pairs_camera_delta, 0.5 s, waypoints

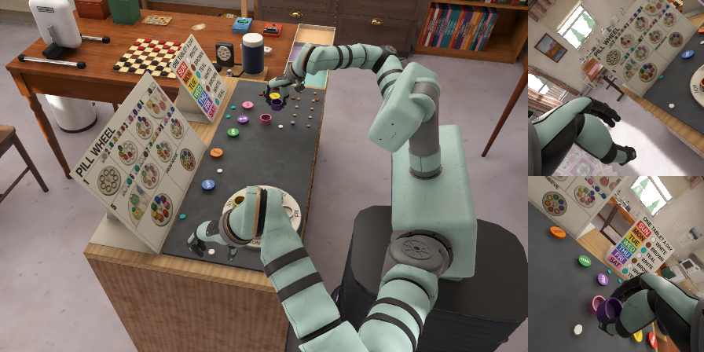R 41 -237 1321, -1 70 72, -91 -30 29, 31, tips 13 18 104, 18 61 105, 3 62 105. L -94 150 791, 0 70 72, 96 21 -20, 45, tips 13 -11 105, 18 -69 106, 3 -68 105. Camera 881, 1 -70 -72

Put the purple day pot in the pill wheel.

R: position x=-24 y=+87 z=-90 rotation rx=-0.1 ry=-10.2 rz=-9.9 grip=-15 thumb thumb_x=+1 thumb_y=+14 thumb_z=-3 index index_x=-1 index_y=-9 index_z=-2 middle middle_x=+0 middle_y=-5 middle_z=-1 | L: position x=-1 y=+0 z=+1 grip=+1 thumb thumb_x=+0 thumb_y=+1 thumb_z=+0 index index_x=+0 index_y=+0 index_z=+0 middle middle_x=+0 middle_y=+0 middle_z=+1
